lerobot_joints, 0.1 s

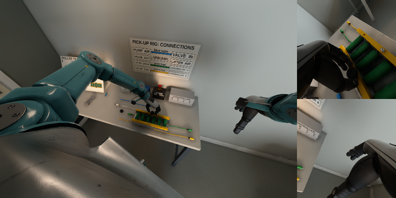R joints 70 31 -57 122 44 -108 68, 458 -114 347, 0 0 -100, 100 0 0, 96, tips 15 -12 123, 21 106 124, 4 106 125. L joints 87 46 -130 78 -27 27 91, 466 266 75, 0 1 -100, -32 95 1, 31, tips 15 -23 124, 25 -68 125, 7 -69 125. Torso joints 411. Base. Head 35 47. Camera 102 47 667, 56 39 -73, 57 -82 0
{"right_j1.pos": 70.0, "right_j2.pos": 30.7, "right_j3.pos": -57.2, "right_j4.pos": 121.6, "right_j5.pos": 43.6, "right_j6.pos": -107.6, "right_j7.pos": 67.8, "right_grip.pos": 100, "right_thumb_x.pos": 15.0, "right_thumb_y.pos": -12.0, "right_thumb_z.pos": 123.1, "right_index_x.pos": 21.2, "right_index_y.pos": 105.6, "right_index_z.pos": 124.3, "right_middle_x.pos": 4.0, "right_middle_y.pos": 106.3, "right_middle_z.pos": 125.3, "left_j1.pos": 86.6, "left_j2.pos": 46.3, "left_j3.pos": -130.3, "left_j4.pos": 77.5, "left_j5.pos": -26.8, "left_j6.pos": 27.2, "left_j7.pos": 90.8, "left_grip.pos": 32, "left_thumb_x.pos": 15.5, "left_thumb_y.pos": -23.0, "left_thumb_z.pos": 124.1, "left_index_x.pos": 24.5, "left_index_y.pos": -68.3, "left_index_z.pos": 125.3, "left_middle_x.pos": 6.7, "left_middle_y.pos": -69.0, "left_middle_z.pos": 125.1, "t1.pos": 410.9, "forward.pos": 0.0, "left.pos": 0.0, "turn_left.pos": 0.0, "pan.pos": 35.1, "tilt.pos": 47.0}

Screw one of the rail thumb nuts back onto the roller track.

{"right_j1.pos": 70.1, "right_j2.pos": 30.7, "right_j3.pos": -57.2, "right_j4.pos": 121.6, "right_j5.pos": 43.6, "right_j6.pos": -107.6, "right_j7.pos": 67.8, "right_grip.pos": 100, "right_thumb_x.pos": 15.0, "right_thumb_y.pos": -12.0, "right_thumb_z.pos": 123.1, "right_index_x.pos": 21.2, "right_index_y.pos": 105.6, "right_index_z.pos": 124.3, "right_middle_x.pos": 4.0, "right_middle_y.pos": 106.3, "right_middle_z.pos": 125.3, "left_j1.pos": 94.1, "left_j2.pos": 46.3, "left_j3.pos": -142.8, "left_j4.pos": 90.3, "left_j5.pos": -22.0, "left_j6.pos": 2.0, "left_j7.pos": 110.2, "left_grip.pos": 34, "left_thumb_x.pos": 15.6, "left_thumb_y.pos": -22.1, "left_thumb_z.pos": 124.1, "left_index_x.pos": 24.5, "left_index_y.pos": -70.8, "left_index_z.pos": 125.3, "left_middle_x.pos": 6.7, "left_middle_y.pos": -70.7, "left_middle_z.pos": 125.1, "t1.pos": 410.8, "forward.pos": -0.1, "left.pos": 0.1, "turn_left.pos": 0.0, "pan.pos": 35.1, "tilt.pos": 47.1}
